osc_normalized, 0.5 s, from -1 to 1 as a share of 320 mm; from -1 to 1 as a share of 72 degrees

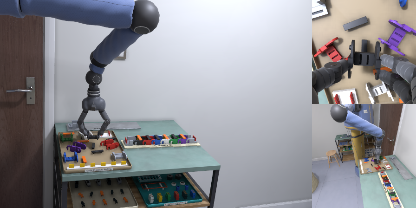R 578 -348 85, 2 -4 -100, -59 80 -4, 52, tips 0 -38 176, 15 37 178, -15 37 178. Base. Camera -617 -1372 717, 83 48 -29, 52 -85 10

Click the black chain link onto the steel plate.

[0.180, 0.269, -0.003, -0.015, -0.022, 0.586, 0.51, 0.000, 0.000, 0.000, 0.000, 0.000, 0.000, 0.000, 0.000, 0.000, 0.000, 0.000, 0.000]
